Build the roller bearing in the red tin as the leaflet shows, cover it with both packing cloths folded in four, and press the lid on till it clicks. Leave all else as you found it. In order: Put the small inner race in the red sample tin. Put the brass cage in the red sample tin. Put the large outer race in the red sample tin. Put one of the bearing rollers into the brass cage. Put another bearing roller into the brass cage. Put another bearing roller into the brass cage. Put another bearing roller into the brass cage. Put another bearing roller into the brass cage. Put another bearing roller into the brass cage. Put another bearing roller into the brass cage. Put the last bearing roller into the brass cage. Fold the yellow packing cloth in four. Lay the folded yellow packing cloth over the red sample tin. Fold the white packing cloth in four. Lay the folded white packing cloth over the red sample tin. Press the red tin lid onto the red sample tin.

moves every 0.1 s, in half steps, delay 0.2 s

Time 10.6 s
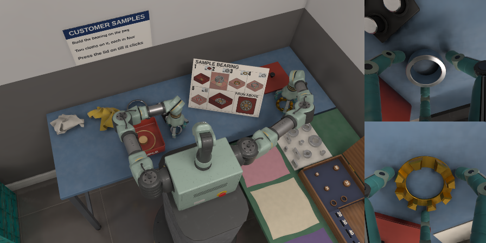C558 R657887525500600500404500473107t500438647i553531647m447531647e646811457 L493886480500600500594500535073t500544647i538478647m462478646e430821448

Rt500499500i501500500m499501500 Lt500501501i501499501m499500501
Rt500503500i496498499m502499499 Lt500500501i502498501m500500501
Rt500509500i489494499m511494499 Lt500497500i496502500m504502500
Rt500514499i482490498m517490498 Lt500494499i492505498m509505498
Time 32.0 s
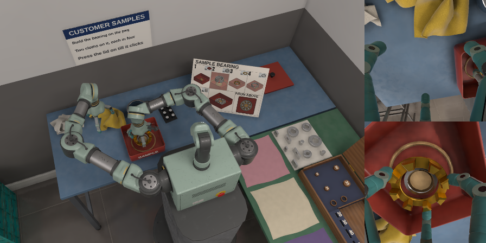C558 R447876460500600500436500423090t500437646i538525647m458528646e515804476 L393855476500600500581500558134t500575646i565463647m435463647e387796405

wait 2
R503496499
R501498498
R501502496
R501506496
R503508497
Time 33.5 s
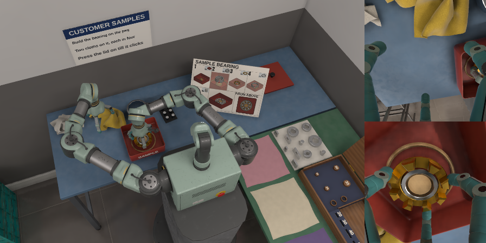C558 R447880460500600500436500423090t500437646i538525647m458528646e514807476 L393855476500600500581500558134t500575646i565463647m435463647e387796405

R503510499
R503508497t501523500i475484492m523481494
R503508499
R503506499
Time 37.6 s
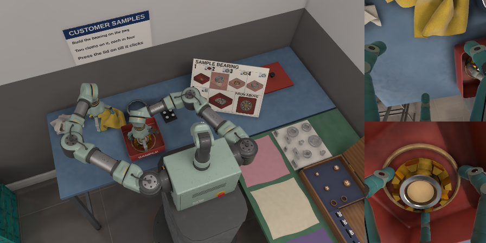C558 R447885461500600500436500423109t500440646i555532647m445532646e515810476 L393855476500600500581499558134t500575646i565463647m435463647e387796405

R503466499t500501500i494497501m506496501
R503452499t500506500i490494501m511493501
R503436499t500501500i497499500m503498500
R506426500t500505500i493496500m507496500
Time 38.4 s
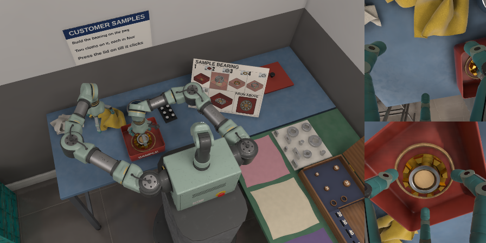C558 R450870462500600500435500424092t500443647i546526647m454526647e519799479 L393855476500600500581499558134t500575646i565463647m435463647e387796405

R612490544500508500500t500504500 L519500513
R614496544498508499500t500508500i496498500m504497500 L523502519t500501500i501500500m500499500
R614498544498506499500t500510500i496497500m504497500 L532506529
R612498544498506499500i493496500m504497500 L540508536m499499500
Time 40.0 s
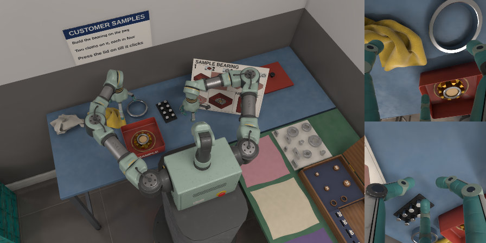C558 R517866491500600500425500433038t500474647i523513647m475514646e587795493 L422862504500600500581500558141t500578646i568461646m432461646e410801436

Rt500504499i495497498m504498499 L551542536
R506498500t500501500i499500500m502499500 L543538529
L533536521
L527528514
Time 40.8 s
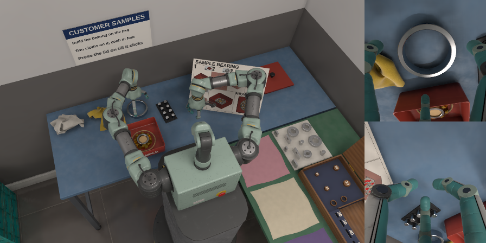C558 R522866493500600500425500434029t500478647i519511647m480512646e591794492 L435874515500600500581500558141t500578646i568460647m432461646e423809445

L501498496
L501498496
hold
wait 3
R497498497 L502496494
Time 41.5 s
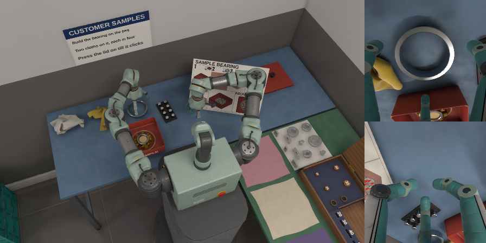C558 R522866493500600500425500434029t500477647i519511647m480512646e591794492 L436875516500600500581500558141t500578646i568460647m432461646e424809446

hold
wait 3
L500502496
L499506497i499501500m501500500
L497514497
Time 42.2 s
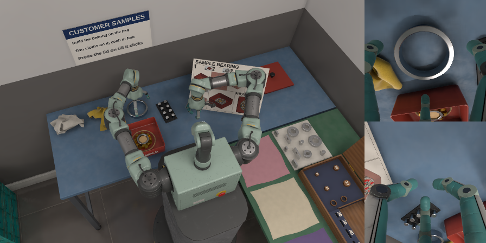C558 R521866493500600500425500434029t500477647i519511647m480512646e591795492 L436875516500600500582500558141t500578646i568460647m432461646e424809446

L497522497t500498501m501501501
L497532497t500499500m501501500
L497538497t500499500i499501500
L499536497t500496501i494503502m506503502
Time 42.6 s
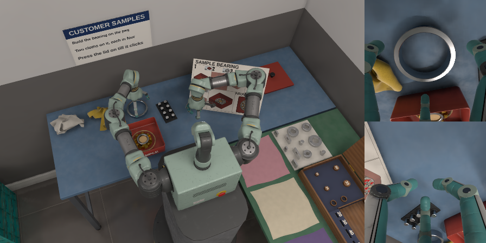C558 R521866493500600500425500434029t500477647i519511647m480512646e591795492 L436877516500600500581500558140t500578647i567461647m433461647e424810446

L499532497t500500501i499500500m501500500
L500524496t500501500m499500500
L500516496t500501499i502499499m498499499
hold
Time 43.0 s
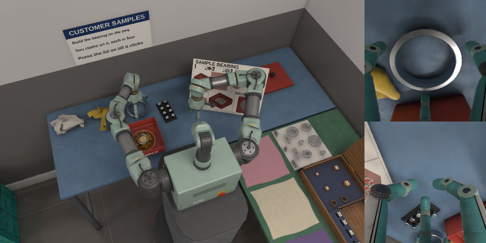C558 R521866493500600500425500434029t500477647i519511647m480512646e591795492 L435884516500600500581500558134t500576647i564463647m436463647e425815446

hold
hold
Lt500499500
Lt500495501i495503501m505503501
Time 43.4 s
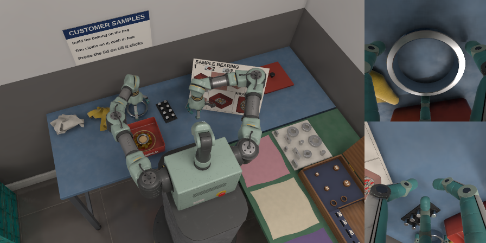C558 R521866493500600500425500434029t500477647i519511647m480512646e591795492 L435886516500600500582500558136t500575647i566462647m434462647e425816446

Lt500496500i497502500m503502500
Lt500495501i494504502m506504502
Lt500486502i483510503m517510503
Lt500500501i497502501m503502501
Lt500494501i491505501m510505501
Lt500489501i485508501m515509501
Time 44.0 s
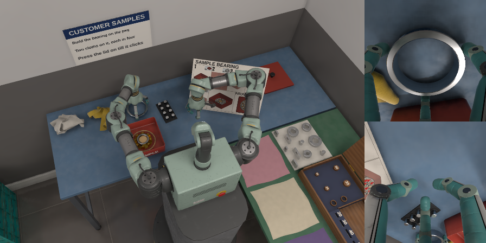C558 R521866493500600500425500434029t500477647i519511647m480512646e591795492 L435886516500600500581500558119t500568648i558467649m442467649e425816446

Lt500486501i483510501m518510501
Lt500485501i480511501m520512501
Lt500483501i477513500m523514500
Lt500472500i463522496m537522496
Lt500470500i461523496m540523496
hold
Lt500470500
Lm540523496
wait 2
L501492496
L501486496
L501476498
L501464498
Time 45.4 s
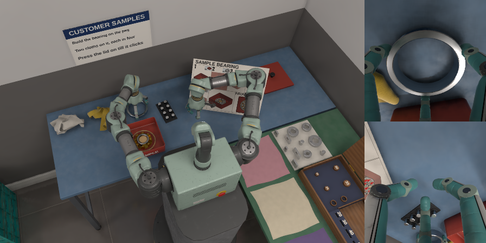C558 R521866493500600500425500434029t500477647i519511647m480512646e591795492 L435886516500600500581500558117t500567648i557468648m443467648e424816446

L501448496
L502438494
L502424494
L503418492m539524496
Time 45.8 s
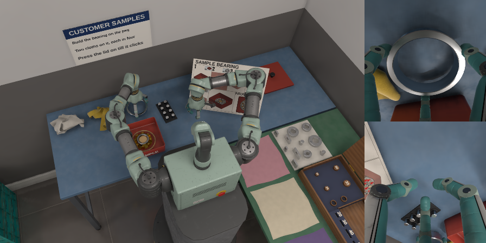C558 R521866493500600500425500434029t500477647i519511647m480512646e591794492 L435881516500600500582500558117t500567648i557468648m443467648e424812446

L505418481
L508428462
L514448439e452480469
L515468425e444490462
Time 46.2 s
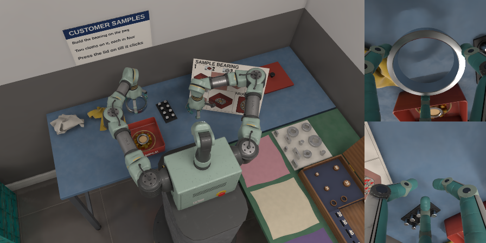C558 R521866493500600500425500434029t500477647i519511647m480512646e591794492 L436869515500600500582500558117t500568648i557468648m443467648e421804444

L519484415e441500457
L519492415
L521492414498500499500
L521492414
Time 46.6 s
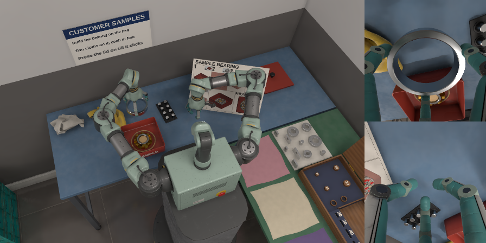C558 R521866493500600500425500434029t500477647i519511647m480512646e591795492 L438865505500600501581500558117t500568648i557468648m443468648e413803438

L521492414
L519494413
L519494413
L519494413
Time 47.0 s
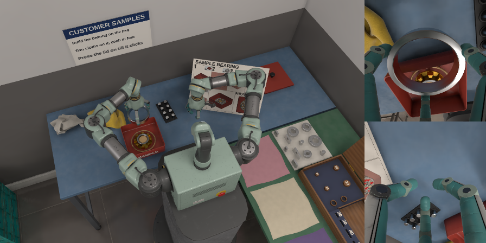C558 R521866493500600500425500434029t500477647i519511647m480512646e591795492 L442865489500600500582500558117t500568648i557468648m443468648e402803428

L521492416
L521494416
L520498418
L518506423
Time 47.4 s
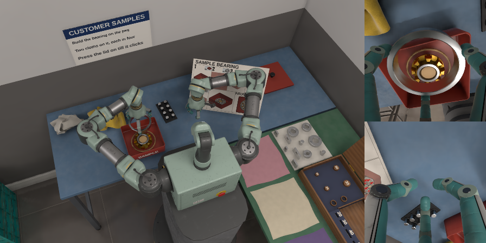C558 R521866493500600500425500434029t500477647i519511647m480512646e591795492 L445865475500600500581500558117t500568648i557468648m443468648e397803422

L513520441
L511532459
L506538477i461524496m539524496
L504534489
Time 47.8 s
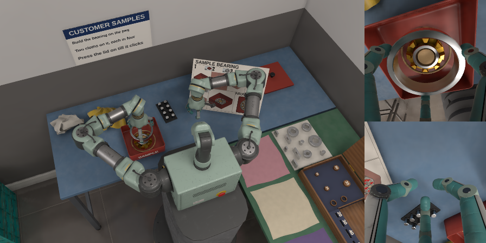C558 R521866493500600500425500434029t500477647i519511647m480512646e591795492 L447867464500600500581500558117t500568648i556468648m443468648e394805418

L501526496
L501514498
L501506498
hold
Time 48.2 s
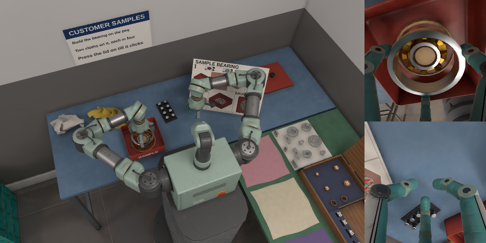C558 R521866493500600500425500434029t500477647i519511647m480512646e590795492 L448874462500600500581500558117t500568648i556468648m443468648e394810418

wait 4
L503492499
hold
L502492501
hold
hold
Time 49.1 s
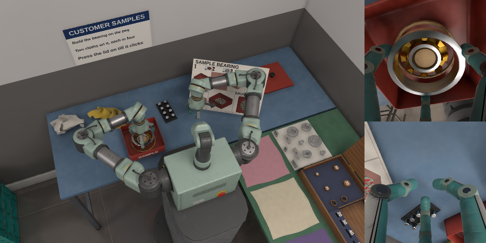C558 R521866493500600500425500434029t500477647i519511647m480512646e591795492 L448875462500600500581500558117t500568648i556468648m443468648e394810418

Li462524496
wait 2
L501496498
L501498498
L499502497
L499504497
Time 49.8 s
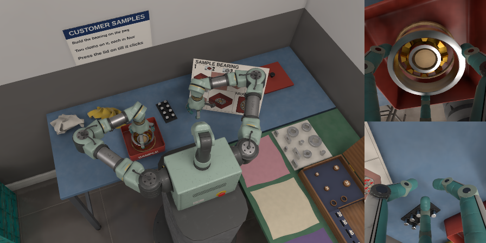C558 R521866493500600500425500434029t500477647i519511647m480512646e591795492 L448875462500600500582500558117t500568648i556468648m443468648e394810418

L499506497
L501506498
L501508498
L503508499
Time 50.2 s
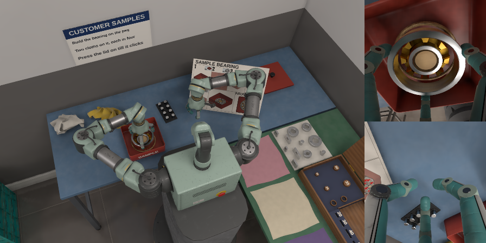C558 R521866493500600500425500434029t500477647i519511647m480512646e591795492 L448877462500600500581500558117t500568648i556468648m443468648e394811418

L503508499
L503506499
L501504498
L501504498
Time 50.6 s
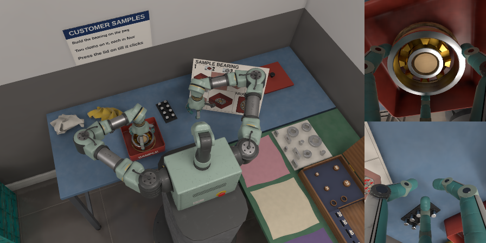C558 R521866493500600500425500434029t500477647i519511647m480512646e591795492 L448880462500600499581500558117t500568648i557468648m443468648e394813418

L501504498
L501504498
L503502497
L503502497
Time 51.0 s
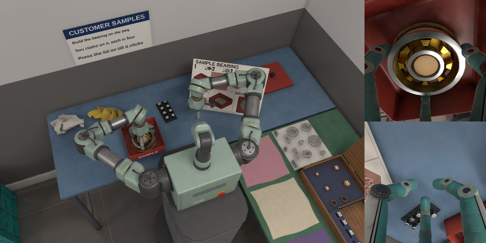C558 R521866493500600500425500434029t500477647i519511647m480512646e591795492 L448882462500600500581500558117t500568648i556468648m443468648e394814418

L503502497i462525496m539525496
hold
L501500498
L501498498
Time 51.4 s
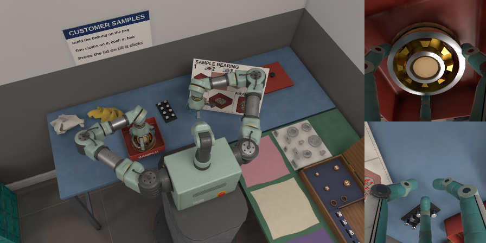C558 R521866493500600500425500434029t500477647i519511647m480512646e591795492 L448883462500600500581500558117t500568648i557468648m443468648e394815418

L501500498
L503502499
L503500499
L503500499
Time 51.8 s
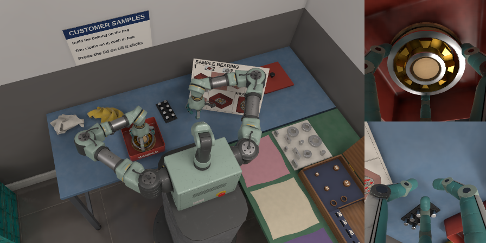C558 R521866493500600500425500434029t500477647i519511647m480512646e591795492 L448884462500600500581500558117t500568648i557468648m443468648e394816418

L501502498
L501504498
L501494498
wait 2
L503494499
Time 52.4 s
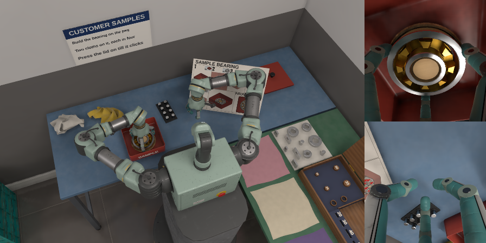C558 R521866493500600500425500434029t500477647i519511647m480512646e590795492 L448884462500600500581500558117t500568648i557468648m443468648e394816418

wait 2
L503498499t500482501i477515500m524515500
Lt500497501i496503501m504503501
Lt500501500i501500500m499500500
Lt500502500i502499500m498499500
Lt500503500i503499501m497499501
L501498498t500504500i503499501m497499501
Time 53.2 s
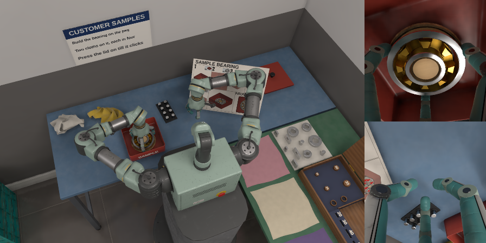C558 R521866493500600500425500434029t500477647i519511647m480512646e590795492 L448884462500600500581500558121t500570648i559467648m441467648e394816418

hold
Lt500503500i501499499m499499499
Lt500501499i501498498m499498498
L501496498i502498498
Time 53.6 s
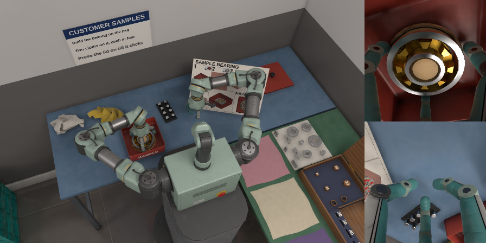C558 R521866493500600500425500434029t500477647i519511647m480512646e591795492 L448884462500600500582500558129t500574648i562466649m438465649e394816418

L501492498m498498498
L501486498i502499499
L501480496
L501472496i501499500
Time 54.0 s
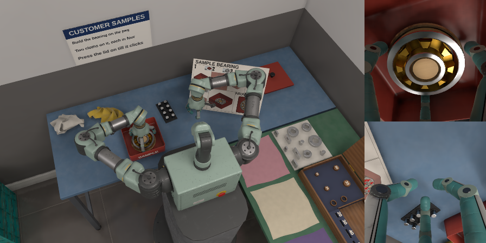C558 R521866493500600500425500434029t500477647i519511647m480512646e590795492 L448883462500600500581500558132t500575647i564464647m436463647e394815418

L501460496
L501448498
L501442498
L501444498
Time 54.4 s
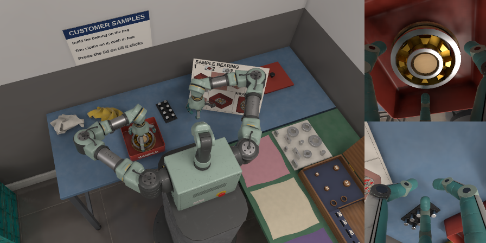C558 R521866493500600500425500434029t500477647i519511647m480512646e590795492 L448879462500600500582500558133t500575647i565463647m436463646e394813418

L501454498
L501466498
L501476498
hold
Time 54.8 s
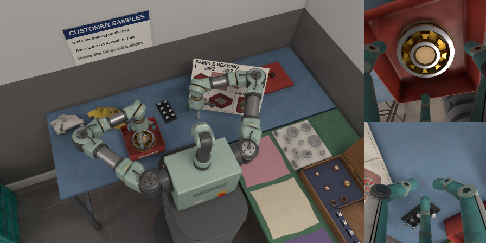C558 R521866493500600500425500434029t500477647i519511647m480512646e590795492 L448870462500600500581500558133t500575647i565463647m436463646e393807417

hold
hold
R498498499 L494494498t500499500i499501500m501500500
R496498500 L489490496t500494501i494503502m507504502
R489500502 L477482494t500496500i498501500m503502500
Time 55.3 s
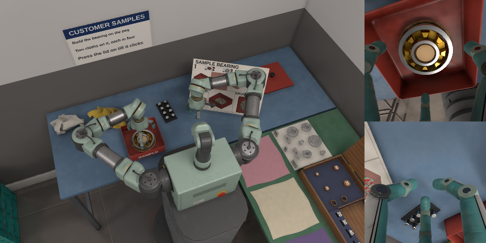C558 R521866493500600500425500434029t500477647i519511647m480512646e590795492 L448868462500600500582500558133t500575647i565463647m436463646e393806417

R482500504 L467474492t500496500i494503499m504502500
R474502507 L452466491i498501498m503501499
R469504510 L438462488t500494500i496503499m506504500
R461506513 L422460486t500491500i496502500m504502500
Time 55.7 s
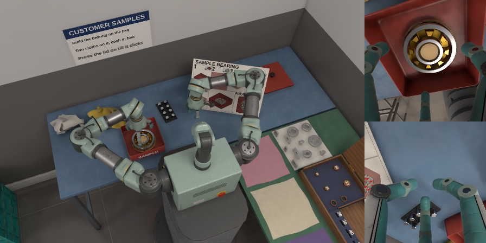C558 R520866494500600500425500434029t500477647i519511647m480512646e589795493 L445866461500600500582500558124t500570647i561465647m440466647e392805415

R457508514 L408460483500502500500t500491500i492505500m507504500
R449508515 L398464481500504500500t500492500i489506500m510506500
R444510518i501500500 L394470480499508502500t500494500i489506500m510506500
R441510521 L394474482499510502500t500495500i490506500m510506500
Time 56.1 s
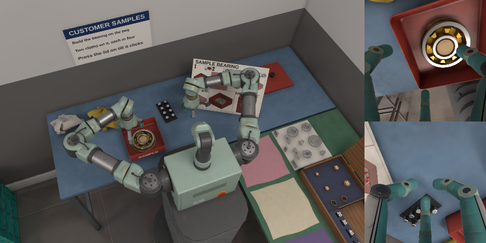C558 R514867496500600500425500434029t500477647i519511647m480512646e583796494 L433860459500600500582500558109t500561647i555468647m446469647e387800406

R439510520 L394478482499510502500t500495500
R441510521 L393480484500508500500t500494500i496503500
R442512519 L394480482502508501500t500492500i493504500m507504500
R446514518 L393480484502508501500t500491500i490505500m509505500
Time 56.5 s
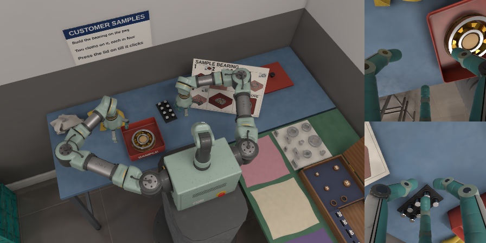C558 R502870500501600500425500434030t500477647i520512647m480512646e570798495 L412856456500600499585500553084t500553647i542476646m458476647e382797391

R452516514 L396480483501508503500t500489500i490506500m510506500
R462520510 L401482485499508502500t500488500i496502500m504503500
R473524505 L414482485499506502500t500488500i496503500m505503500
R482524502 L428486488499506502500t500494500i496502500m505503500
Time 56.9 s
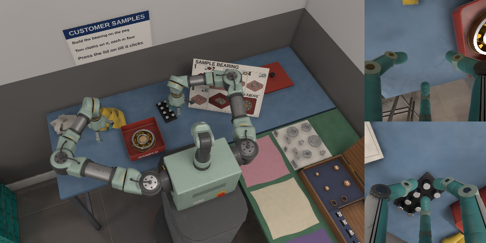C558 R493872503501600500425501434030t500477647i520512647m480512646e561800495 L394853453500600500587499549062t500541647i533481647m467481647e380796383

R487522500 L443488492t500495500
R494516498 L460490494499504502500i496502500m504502500
R499512497 L474492495t500494498i495503498m506503498
R501504498 L487494495t500499500i498501500m501501500
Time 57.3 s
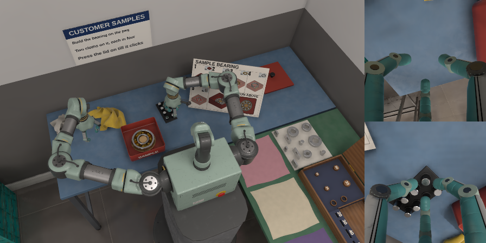C558 R489877503501600500425500434030t500477647i520512647m480512646e558803494 L382851452500600500589500546049t500532647i529483647m472484647e380796381

hold
hold
hold
hold
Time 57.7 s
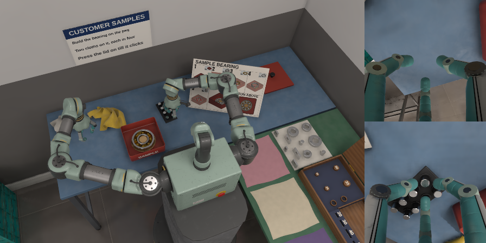C558 R489878503501600500425501434030t500477647i520512647m480512646e558804494 L379851451500600500589500546044t500530647i526485646m474486646e380795380

hold
hold
R504498500 L504496500
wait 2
R503500499
R503504499
R503512499499500502500
R502518501i499500500
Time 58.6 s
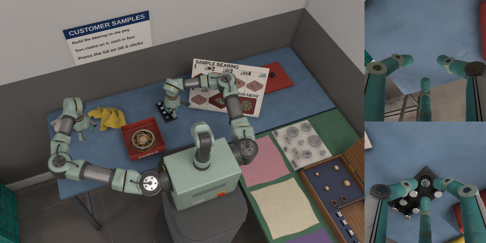C558 R489878503500600500425500434030t500477647i520512647m480512646e558804494 L379851451500600500589501546045t500530647i527485646m474485647e380795381

R502522501
R503522499t500501500i499499500
R503518499
R503512499
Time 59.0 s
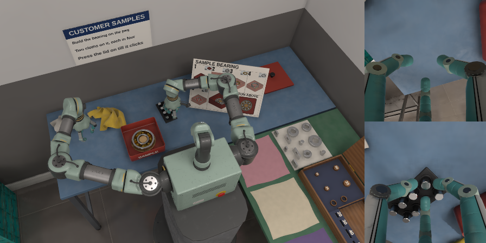C558 R489882504500600500425500434029t500477647i519512647m480512646e558807495 L379851451500600500589501546045t500530647i527485646m474485647e380795381

hold
hold
hold
Rt500501499i498499499m501499499
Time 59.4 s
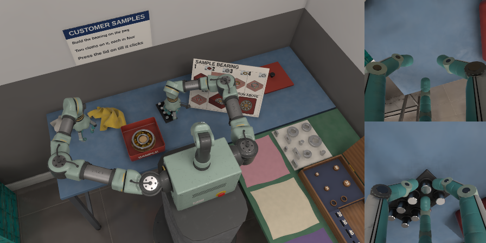C558 R489884504500600500425500434028t500478647i519511647m480512646e558808495 L379851451500600500589500546045t500530647i527485646m474485647e380795381

Rt500505498i494497497m506497498
Rt500501500i499499500m501500500
Rt500503500i496498499m504498499
Rt500505498i493496497m506496497
R503498499t500499500i500500501m500500501
